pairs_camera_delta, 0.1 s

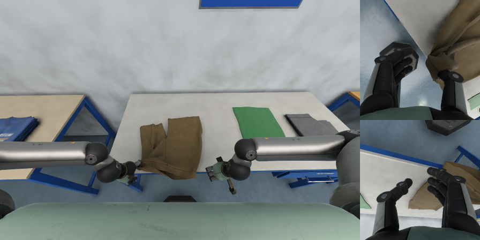R 189 270 639, -7 41 91, -93 29 -21, 32, tips 0 -26 145, 23 24 147, 0 24 146, -23 23 147. L -236 273 636, 6 40 91, 60 -74 29, 32, tips 0 25 145, 23 -23 147, 0 -24 146, -23 -23 146. Base. Head 0 52. Camera 1578, 0 -61 -79

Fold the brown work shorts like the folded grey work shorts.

R: position x=+12 y=-10 z=-11 rotation rx=-2.5 ry=-1.6 rz=-4.8 grip=-1 thumb thumb_x=+0 thumb_y=+0 thumb_z=+0 index index_x=+0 index_y=+0 index_z=+0 middle middle_x=+0 middle_y=+0 middle_z=+0 ring ring_x=+0 ring_y=+0 ring_z=+0 | L: position x=-11 y=-11 z=-10 rotation rx=-3.0 ry=-4.6 rz=-5.9 grip=-1 thumb thumb_x=+0 thumb_y=-1 thumb_z=+0 index index_x=+0 index_y=+0 index_z=+0 middle middle_x=+0 middle_y=+0 middle_z=+0 ring ring_x=+0 ring_y=+0 ring_z=+1 | base forward=+0 left=+0 turn_left=+0.0 | head pan=+0.1 tilt=-0.1
